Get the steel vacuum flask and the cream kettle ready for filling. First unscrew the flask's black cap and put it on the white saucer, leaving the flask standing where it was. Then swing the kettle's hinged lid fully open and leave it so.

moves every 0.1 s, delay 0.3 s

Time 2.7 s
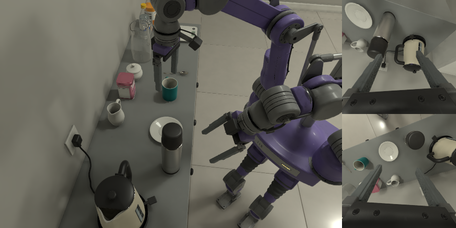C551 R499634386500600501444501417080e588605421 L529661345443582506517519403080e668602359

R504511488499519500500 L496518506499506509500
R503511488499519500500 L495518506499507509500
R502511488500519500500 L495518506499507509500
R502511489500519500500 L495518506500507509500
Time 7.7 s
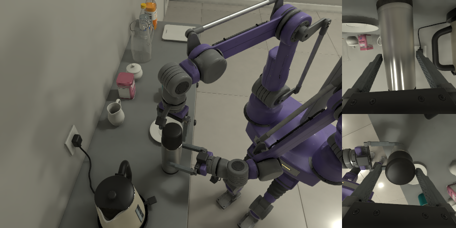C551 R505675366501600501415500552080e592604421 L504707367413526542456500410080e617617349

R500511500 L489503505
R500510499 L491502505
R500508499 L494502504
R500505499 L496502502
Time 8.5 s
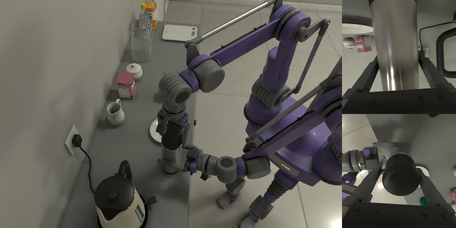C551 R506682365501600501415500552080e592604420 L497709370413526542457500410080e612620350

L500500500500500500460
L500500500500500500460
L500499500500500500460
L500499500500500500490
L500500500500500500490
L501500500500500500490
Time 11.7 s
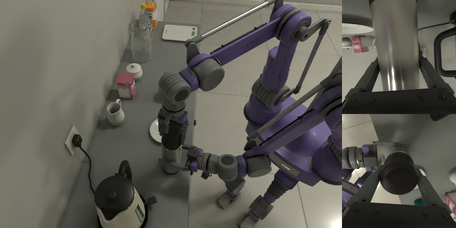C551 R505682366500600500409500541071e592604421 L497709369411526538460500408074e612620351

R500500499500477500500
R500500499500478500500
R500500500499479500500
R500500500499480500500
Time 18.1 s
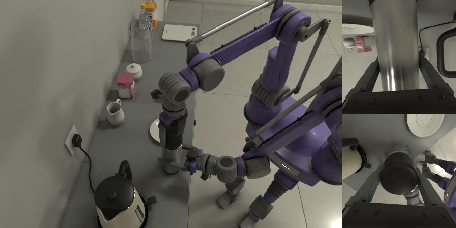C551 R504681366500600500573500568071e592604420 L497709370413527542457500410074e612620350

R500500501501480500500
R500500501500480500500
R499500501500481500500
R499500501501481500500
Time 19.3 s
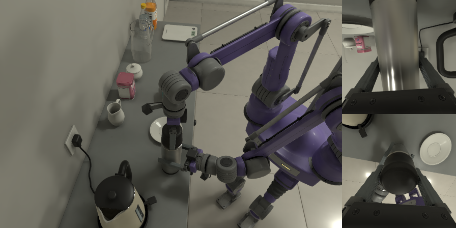C551 R505681366501600500497500600071e592604421 L497709370413527542457500410074e612620350

R500500501500492501500
R499500500500495500500
hold
hold
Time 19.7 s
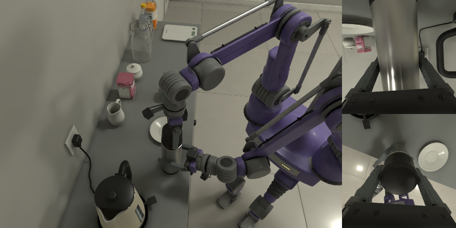C551 R505681366500600500477500597071e593604421 L497709370413526542457500410074e612620350

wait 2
R500499500
hold
R500498501
R500497501
R500500500 L500500500500500500500
hold
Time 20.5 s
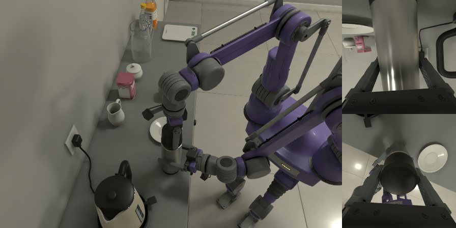C551 R505681366501600500475500597071e592604421 L497709370413527542457500410074e612620350

R500500500
hold
hold
hold
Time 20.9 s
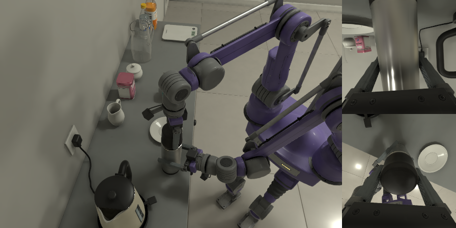C551 R505681366501600500475500597071e592604421 L497709370413527542457500410074e612620350

R500500500500500500514
hold
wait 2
R500500500500501501500
R500500500500505501500
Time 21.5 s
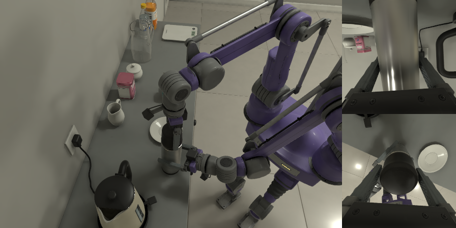C551 R505681366501600500475500597080e592604421 L497709370413527542457500410074e612620350

R501500500500510500500
R500500501500520500500
R500500501500530500500
R500500500500541500500
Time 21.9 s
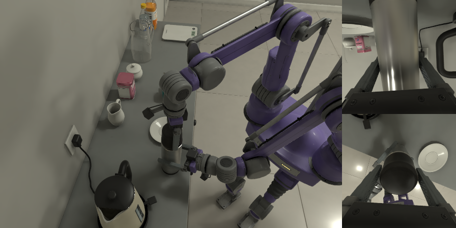C551 R505681366500600500480500598080e593604421 L497709370413527542457500410074e612620350

R500500499500549499500
R500500499500552499500
R500500500500553500500
R500500501501554500500
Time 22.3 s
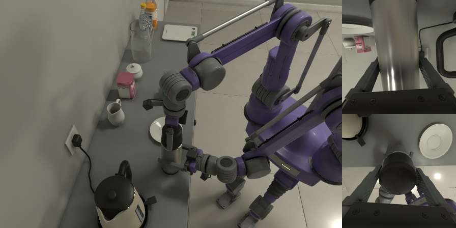C551 R505681366500600500531500595080e593604421 L497709370413527542457500410074e612620350

R500500501500554500500
R500500500500553500500
R500500500500553500500
R500499500500553500500
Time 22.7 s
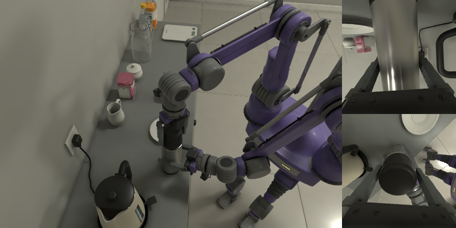C551 R504681366500600500594500534080e592604420 L497709370413527542457500410074e612620350

R500499500500553500500
R500500500500553500500
R500500500500553500500
R500500500500554500500
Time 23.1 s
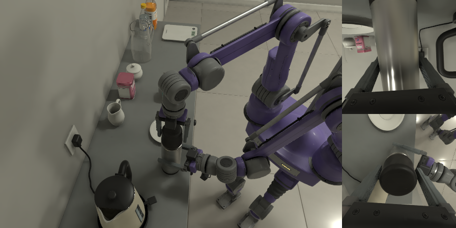C551 R504681367500600500590500457080e592604420 L497709370413527542457500410074e612620350

R500500500500554500500
R500500500500553500500
R500500500500553500500
R500500500500553500500
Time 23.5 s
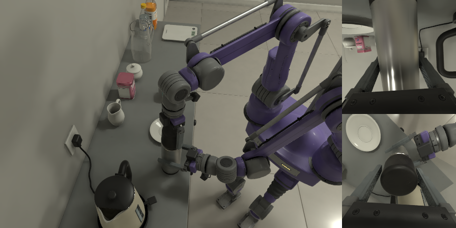C551 R504681367500600500540500408080e592604420 L497709370413527542457500410074e612620350

R500500500500553500500
R500500500499553500500
R501500500499554500500
R501500500500554500500
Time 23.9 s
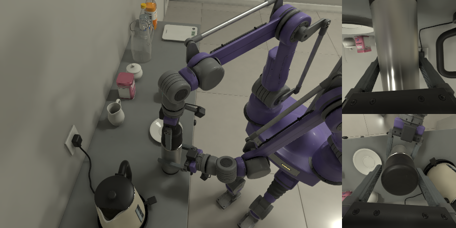C551 R505681367500600500462500407080e592604420 L497709370413527542457500410074e612620350

R500500499500553500500
R500500499500553500500
R500500500500552500500
R500500500500545500500
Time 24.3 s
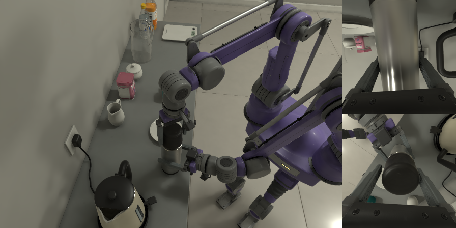C551 R505681367500600500404500473080e593604421 L497709370413527542457500410074e612620350

R499500500500536500500
R500501500500524500500
R500501501500515500500
R500500501500507500500
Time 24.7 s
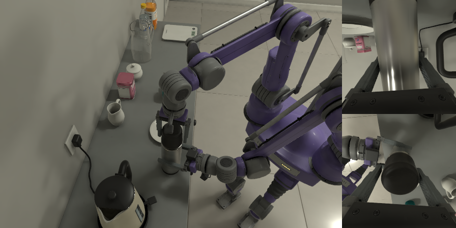C551 R505681366500600500406500534080e593604421 L497709370413527542457500410074e612620350

hold
hold
R500500500500500500460
R500500500500500500460
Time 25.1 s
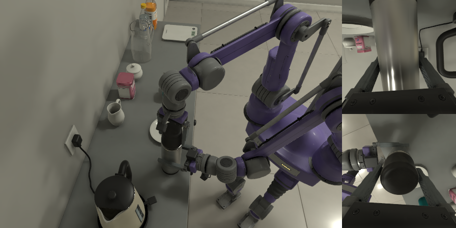C551 R505681366500600500414500551080e593604421 L497709370413527542457500410074e612620350

R500500500500500500460
R500500500500500500490
R500500500500500500490
R501500500500500500490
hold
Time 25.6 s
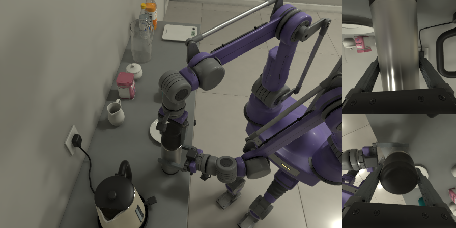C551 R505681366500600500414500552073e593604421 L497709370413527542457500410074e612620350

hold
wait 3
R500500499500496500500
R500499499500493500500
R500499500500489500500
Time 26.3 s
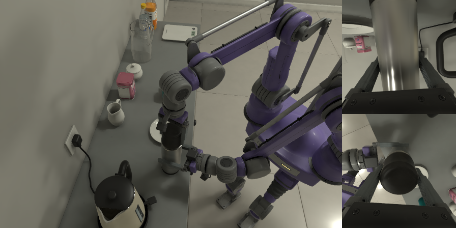C551 R505681366500600500414500552072e593604421 L497709370413526542457500410074e612620350

R500499500500486500500
R500498500500483500500
R500498500500481500500
R500498499500481500500
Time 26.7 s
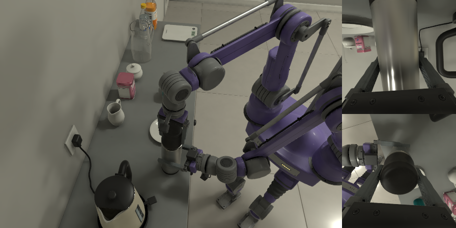C551 R505681366500600500407500538072e593604421 L497709370413527541457500410074e612620350

R500498499500481500500
R501498500499480500500
R501498500499480500500
R501498500500481500500
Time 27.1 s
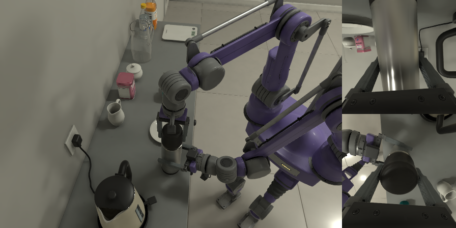C551 R505681367500600501401500510072e592604421 L497709370413526542457500410074e612620350

R501498500500481499500
R500498500500480499500
R501498500500480499500
R501499500500481500500
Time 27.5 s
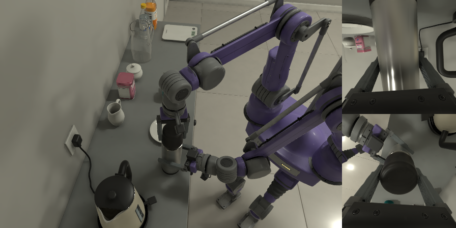C551 R505681367499600501401499484072e593604421 L497709370413526542457500410074e612620350

R501500500499481500500
R500500500500480500500
R500500500500481499500
R500500500500481499500
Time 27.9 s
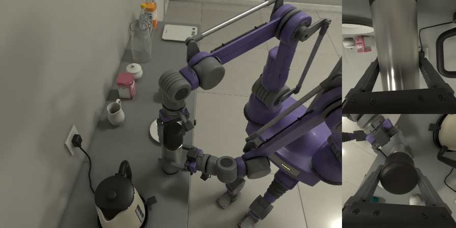C551 R505681367499600500412499453072e593604421 L497709370413526542457500410074e612620350

R500500500500481500500
R501500500500481500500
R501499500500480500500
R501499500500480499500
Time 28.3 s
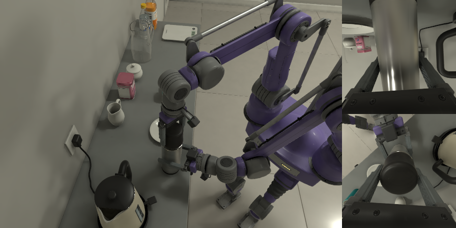C551 R505681367499600500430500429072e592604421 L497709370413527542457500410074e612620350

R500500500500481499500
R500500500500481500500
R501500500500481500500
R501500501500481499500
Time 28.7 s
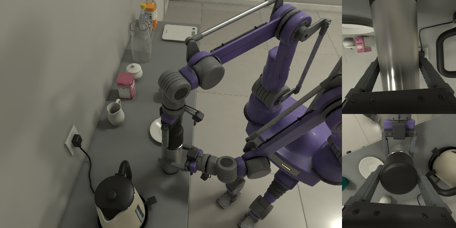C551 R504681367500600500454500411072e592604421 L497709370413527542457499410074e612620350

R501500501500481499500
R501499501500480500500
R501499500501480500500
R501499500501481499500
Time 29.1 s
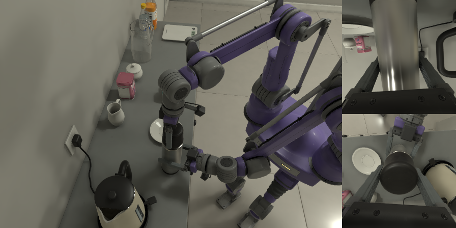C551 R504681367500600499477499403072e592604421 L497709370413526542457499410074e612620350

R501500500500481499500
R501500501500481500500
R501500501501481500500
R501500501501480499500
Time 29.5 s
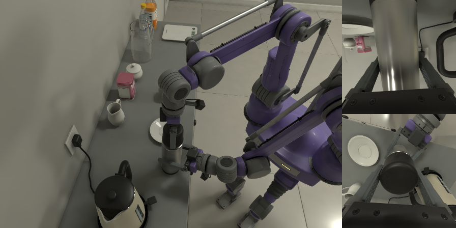C551 R504680367500600500507500400072e592604421 L497709370413527542457499410074e612620350

R500500500500480499500
R500500501500481499500
R501500501501483500500
R501500501501489500500
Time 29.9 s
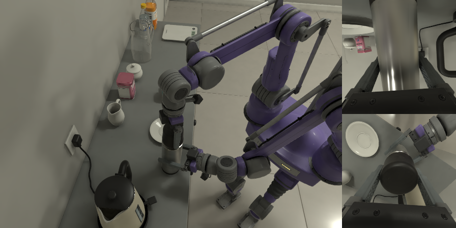C551 R504680367500600499540499408072e592604421 L497709370413527542457499410074e612620350

hold
hold
hold
R500499501
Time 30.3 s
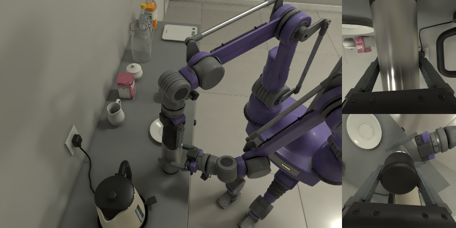C551 R504680367499600500555500416072e592604420 L497709370413527541457499410074e612620350

R500498501
R500497500
R500497500
R500497501
R500496501
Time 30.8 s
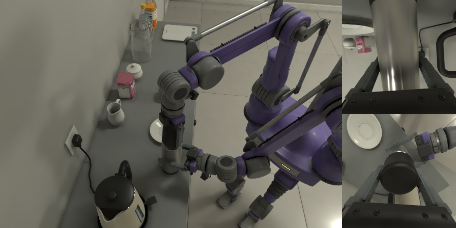C551 R504680367500600500555500416072e592604420 L497709370413527541457499410074e612620350

R500496501
R500495500
R500495501
R501494501
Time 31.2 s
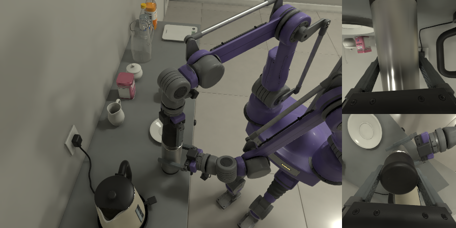C551 R504679367500600500555500416072e592604420 L497709370413527542457499410074e612620350

R501494501
R501494500
R500494500
R500494501
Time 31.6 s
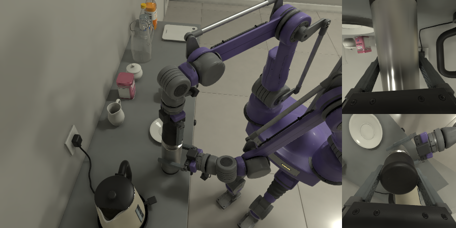C551 R504676367500600500555500416072e592604420 L497709370413527541457499410074e612620350

R500494501
R500494500
R500493500
R500494500
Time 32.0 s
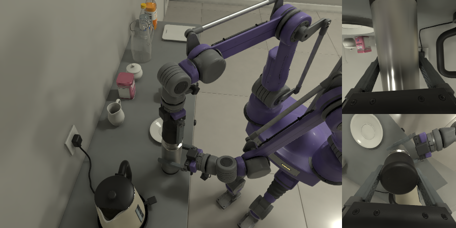C551 R504674367500600500555500416072e592604421 L497709370413527541457499410074e612620350

R501494500
R501494500
R500494500
R500495501
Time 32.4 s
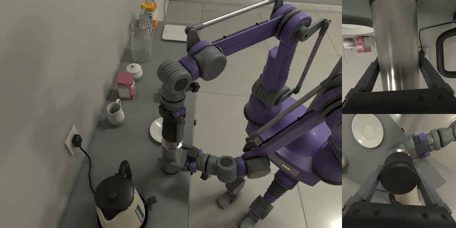C551 R504671367500600500554500416072e592604421 L497709370413527541457499410074e612620350

hold
hold
hold
R500498500
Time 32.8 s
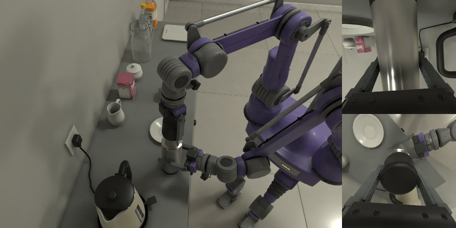C551 R504669367500600500554500416072e592604421 L497709370413527541457499410074e612620350

R500496500
R500493500
R500490500
R500487500
R500484501
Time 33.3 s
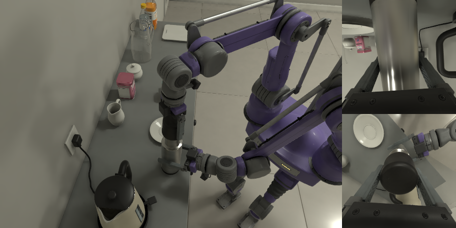C551 R504668367500600500554500416072e593604421 L497709370413527542457500410074e612620350

R500481504
R500479507
R499480512
R498483518
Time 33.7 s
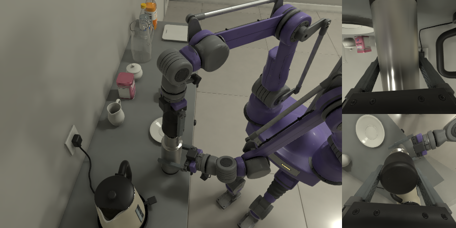C551 R504662367500600500554500416072e592604421 L497709370413527542457500410074e612620350

R497488524
R497494527
R498499528
R498503528
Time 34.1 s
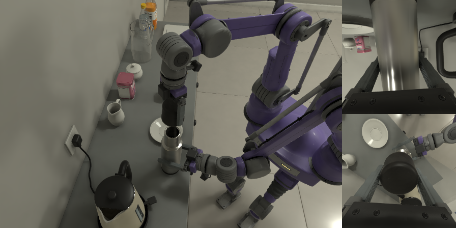C551 R503654372500600500554500416072e593603421 L497709370413527542457500410074e612620350

R497507527
R497511526
R497515525
R497517523
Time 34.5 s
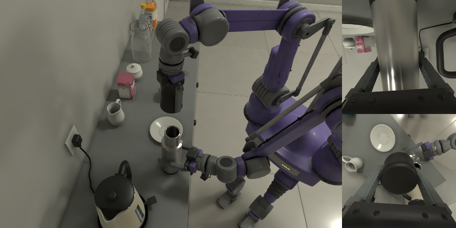C551 R502654386500600500554500416072e597602424 L497709370413527542457500410074e612620350

R497519521
R498522518
R499523515
R499524513
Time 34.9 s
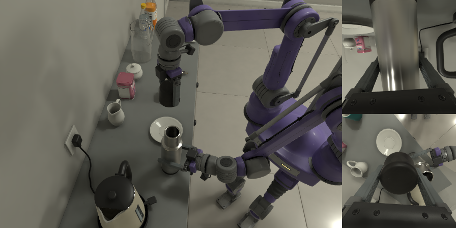C551 R500660396500600500554500416072e600602425 L497709370413527542457500410074e612620350

R499525512
R499525511 L500500500500500500514
R498525510
R498526509
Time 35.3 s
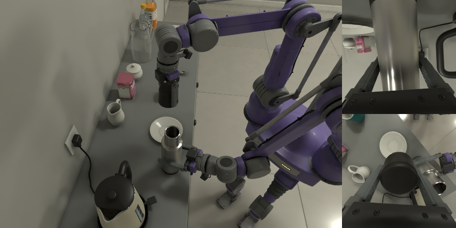C551 R499670402500600500554500416072e601602426 L497709370413527542457500410074e612620350

R499527507
R499528506
R499528506
R500528505
